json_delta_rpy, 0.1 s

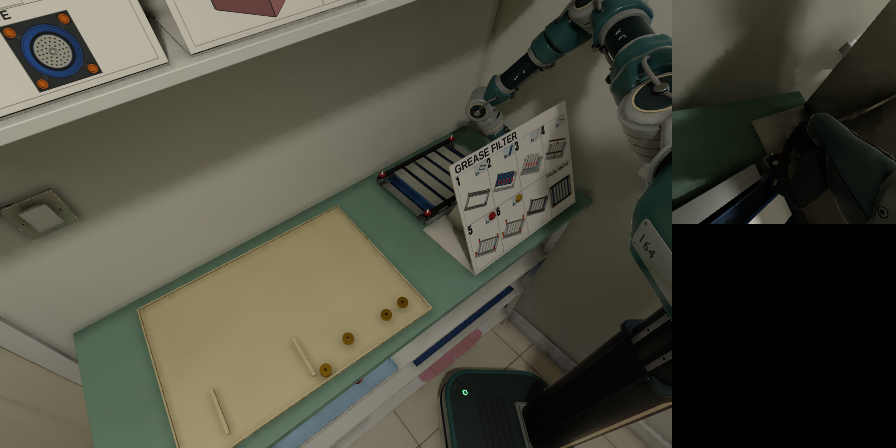R 61 -588 910, 0 0 -100, -94 33 0, 5, tips 18 32 107, 18 60 108, 6 45 65, -10 42 58, -22 41 52. Base. Camera 479 275 1649, 8 -65 -76, -100 -5 -7

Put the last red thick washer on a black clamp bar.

{"arm": {"position": {"x": -0.1, "y": -0.2, "z": -2.6}, "grip": 0.00}}
